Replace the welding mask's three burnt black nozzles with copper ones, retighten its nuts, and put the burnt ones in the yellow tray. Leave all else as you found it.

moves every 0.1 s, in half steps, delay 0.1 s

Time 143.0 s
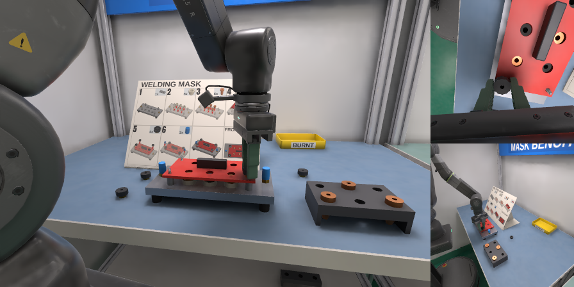C516 R518546355500600500487500599026e478412320

R498500499500456500500
R498500499500484500500
hold
hold
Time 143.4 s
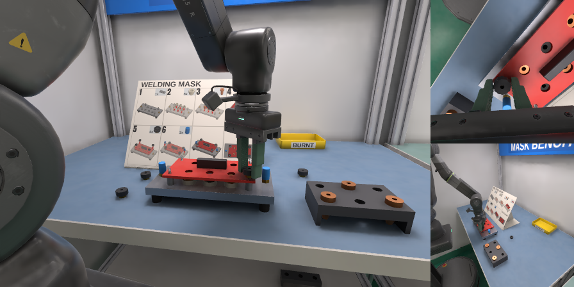C516 R518546355500600500443500582036e478412320

hold
R498498499500530500500
R498498499500562500500
R499498497501592498500
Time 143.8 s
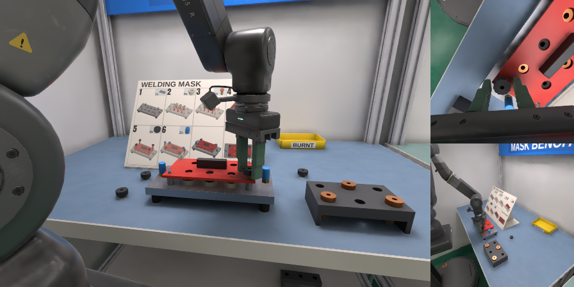C516 R518546355500600500455500589036e478412320

R499500497501610498500
R498500499500620500500
R500498500500622500500
R500498500500620500500
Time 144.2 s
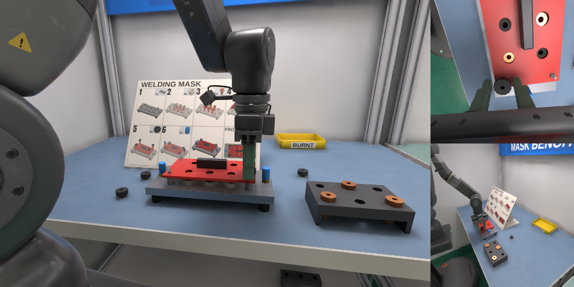C516 R518546355500600500534500594036e478412320

R498500499500620500500
R498500499500622500500
R498498499500622500500
R498498499500620500500
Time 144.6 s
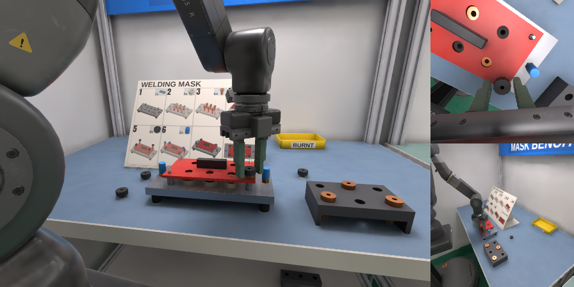C516 R518546355500600500594500533036e478412320

R498500499500620500500
R498500499500622500500
R498498499500622500500
R498498499500620500500
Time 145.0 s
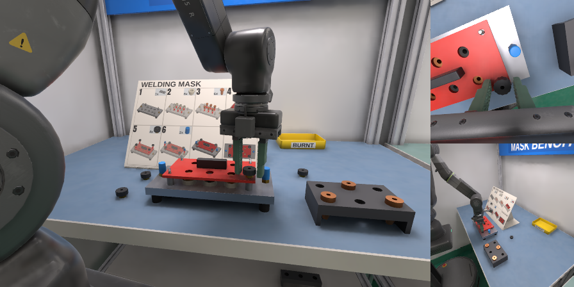C516 R518546355500600500585500447036e478412320

R498500499500620500500
R499500497500622500500
R501498498500622500500
R498498499500620500500
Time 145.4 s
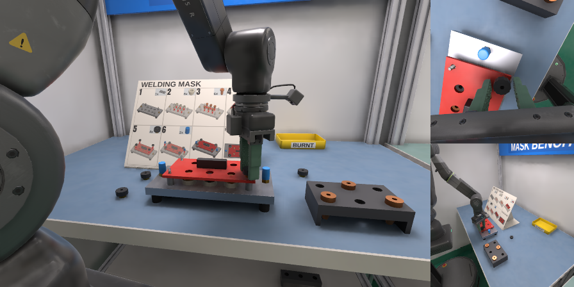C516 R518546355500600500523500403036e478412320

R498500499500620500500
R498500499501622498500
R498500499501622498500
R498498499500620500500
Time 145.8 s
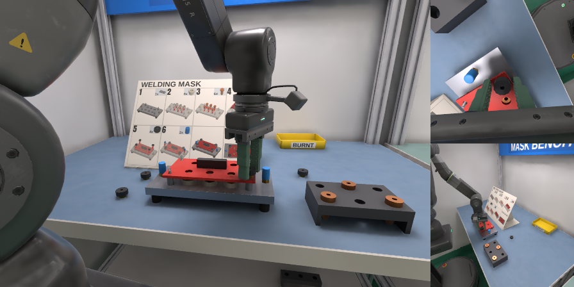C516 R518546355500600500430500428036e478412320

R500498500500618500500
R500498500500602500500
R498500499500578500464
R498500499500544500500
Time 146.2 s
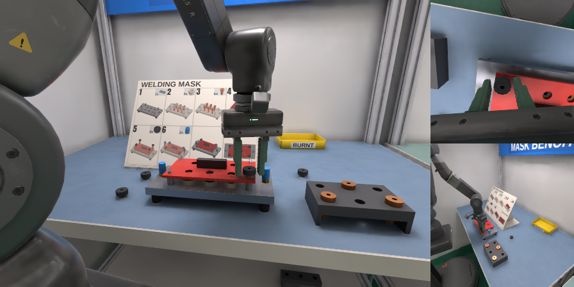C516 R518546355500600500400500499036e478412320

hold
R498498499501502498500
hold
hold
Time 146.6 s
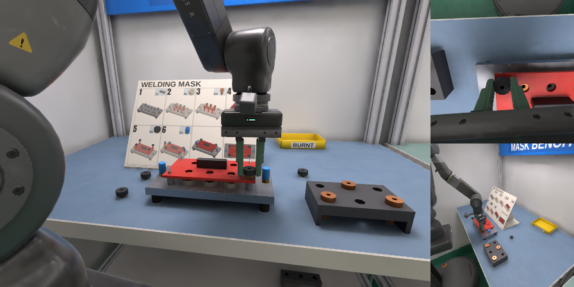C516 R518546355500600500401500512025e478412320

R498498499500470500500
R498498499500440500500
R498498499500412500500
R498498499500394500500
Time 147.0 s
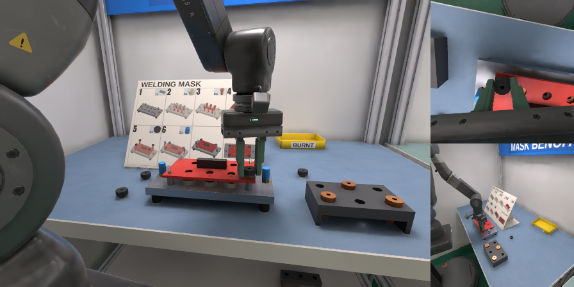C516 R518546355500600500401500483025e478412320

R499498497500386500500
R499498497500384500500
R498498499500382500500
R498498499500382500500
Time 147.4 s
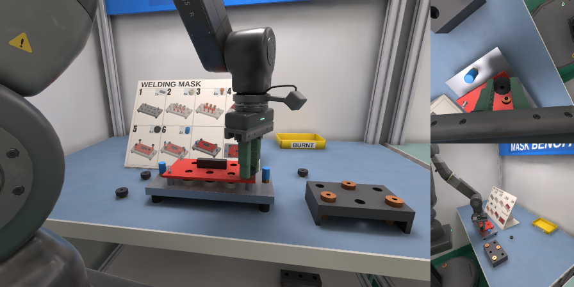C516 R518546355500600500438500422025e478412320

R498498499500384500500
R498498499500384500500
R498498499500384500500
R498498499500384500500
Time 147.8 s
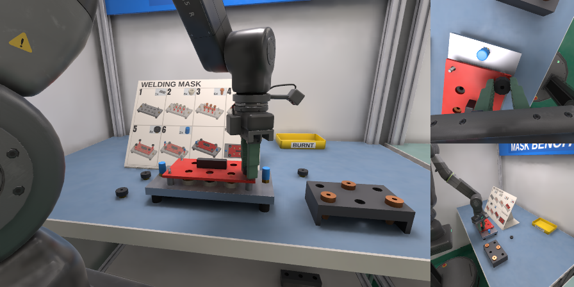C516 R518546355500600500529500404025e478412320

R498498499500382500500
R498498499500382500500
R498498499500384500500
R498498499500384500500
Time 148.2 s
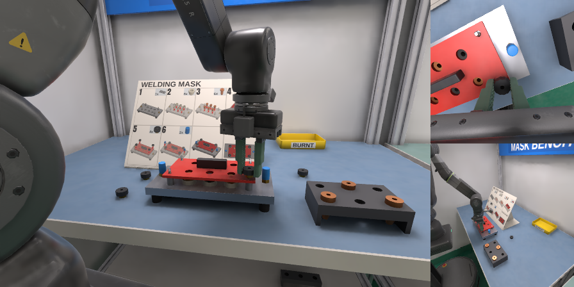C516 R518546355500600500592500460025e478412320

R498498499500382500500
R498498499500382500500
R498498499500384500500
R498496499500384500500
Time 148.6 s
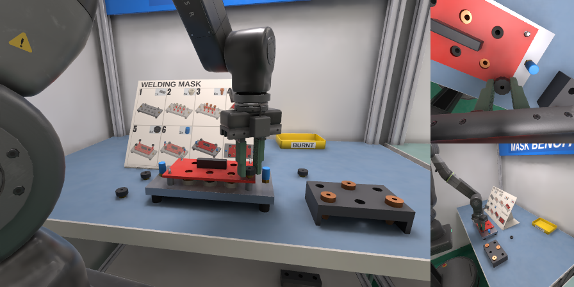C516 R518546355500600500594500534025e478412319

R498496499500384500500
R498494499500386500500
R498494499500402500500
R498496499500424500500
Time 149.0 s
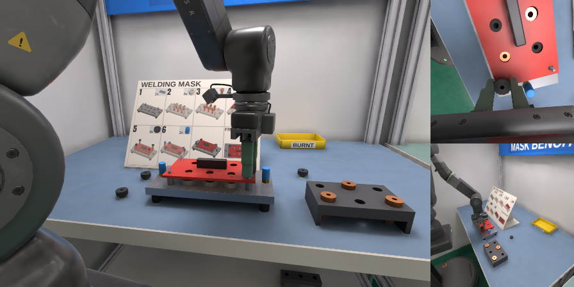C516 R518545355500600500528500596025e478412319

R498496499500458500500
R499498497500484500500
hold
hold
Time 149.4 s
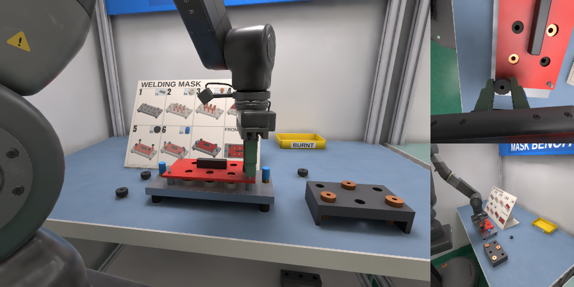C516 R518545355500600500501500600025e478411319

R498486499
R502472501500506500500
R510460506500532500500
R525460516500560500500
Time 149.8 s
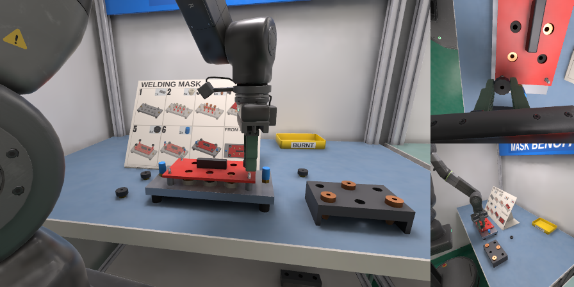C516 R519541355500600500506500600025e477410317

R555472536500586500500
R582492553500604500500
R598504563500612500500
R598508563498614499500
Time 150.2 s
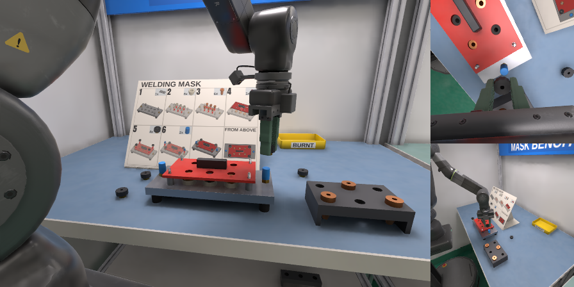C516 R532537364499600500566501575025e481412319

R586520555499614497500
R569538544501614498500
R543566530501612498500
R522586514501610498500
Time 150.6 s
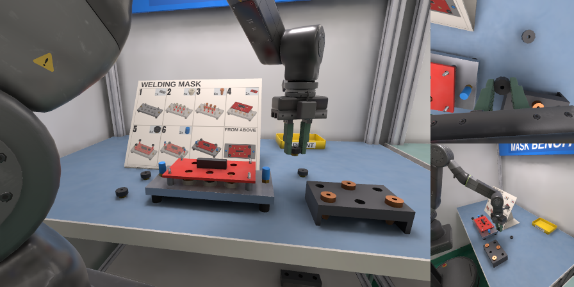C516 R548542375500600499599501511025e494422331

R505588503501594498500
R498574499501574498500
R497552498501546498500
R497532498500520500510
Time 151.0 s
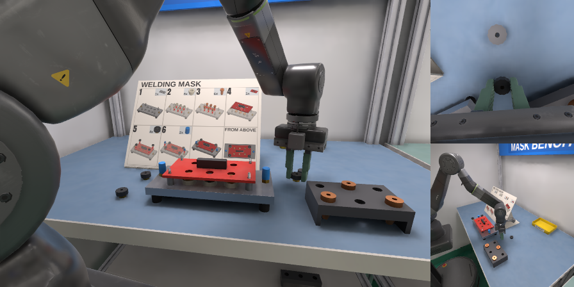C516 R551561377500600500581500441025e501432339

R497512498
R498502499
hold
hold
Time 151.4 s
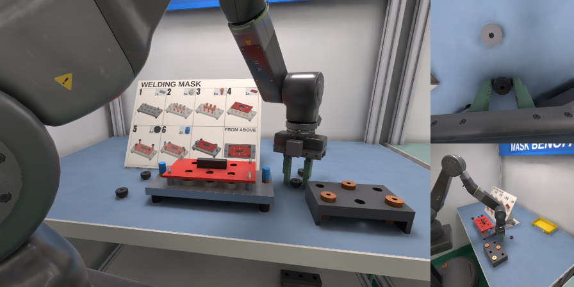C516 R551564376500600499578500438035e503434341

hold
R498484499500506500500
R498466499500512500500
R498436499501524498500
R494412498501536498500
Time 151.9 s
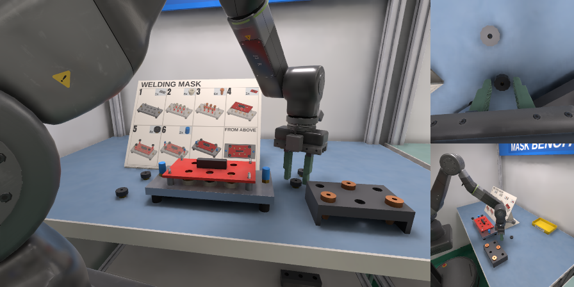C516 R551559376500600499574500433035e502432340

R474400495500546500500
R450404492500554500500
R419432489500556500500
R395464485500554500500
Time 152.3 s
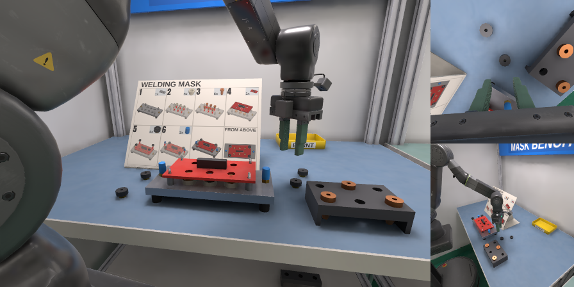C516 R544539376501600500546500411035e492422331

R384486485499550502500
R382496484499548502500
R385500483500546500500
R388500482502544501500
